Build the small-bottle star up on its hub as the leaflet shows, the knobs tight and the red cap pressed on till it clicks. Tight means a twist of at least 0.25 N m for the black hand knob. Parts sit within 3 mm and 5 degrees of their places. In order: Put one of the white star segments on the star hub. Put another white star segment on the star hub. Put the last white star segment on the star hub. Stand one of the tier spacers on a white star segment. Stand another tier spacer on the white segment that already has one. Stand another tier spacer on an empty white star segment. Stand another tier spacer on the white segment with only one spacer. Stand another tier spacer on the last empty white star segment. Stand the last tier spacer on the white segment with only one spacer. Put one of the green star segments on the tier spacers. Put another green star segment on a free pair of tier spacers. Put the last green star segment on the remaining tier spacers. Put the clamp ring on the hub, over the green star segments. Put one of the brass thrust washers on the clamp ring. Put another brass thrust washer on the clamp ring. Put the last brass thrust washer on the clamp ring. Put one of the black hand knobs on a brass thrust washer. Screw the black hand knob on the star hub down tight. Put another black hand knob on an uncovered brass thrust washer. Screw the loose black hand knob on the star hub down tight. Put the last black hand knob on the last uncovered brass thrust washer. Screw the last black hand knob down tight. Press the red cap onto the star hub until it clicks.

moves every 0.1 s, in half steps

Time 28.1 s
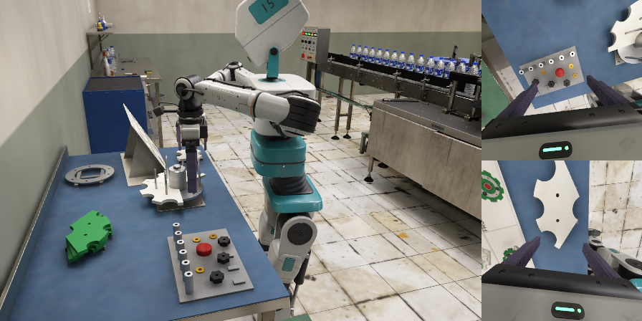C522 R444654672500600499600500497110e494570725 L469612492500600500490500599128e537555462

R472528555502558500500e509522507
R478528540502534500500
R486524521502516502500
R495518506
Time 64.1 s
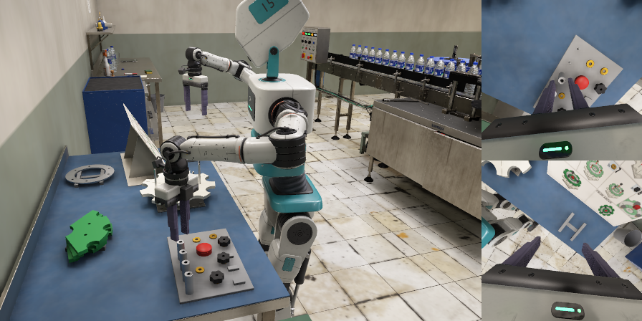C522 R449611683500600500427500568108e503569728 L460651480500600500554500584034e531575460

hold
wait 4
L500518500
L500538500
L500546500
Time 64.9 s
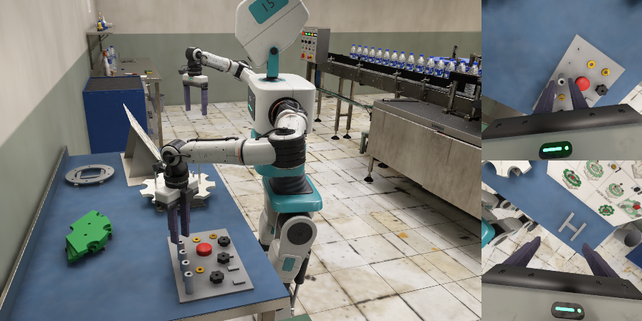C522 R449611683500600500427500568108e503569728 L460654480500600500554500584034e530576460

L500542502
L500532500
L500520500500500500466
hold
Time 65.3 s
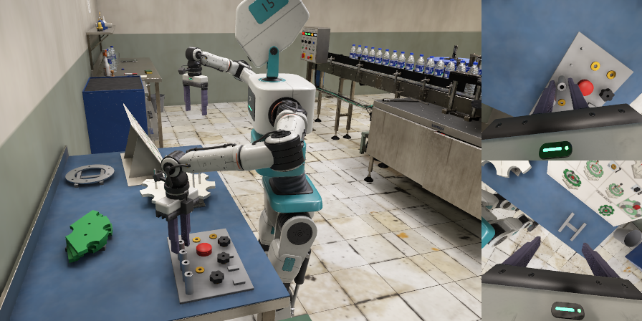C522 R449611683500600500427500568108e503569728 L460662480500600500554500584034e529577460

L500502500
hold
hold
hold
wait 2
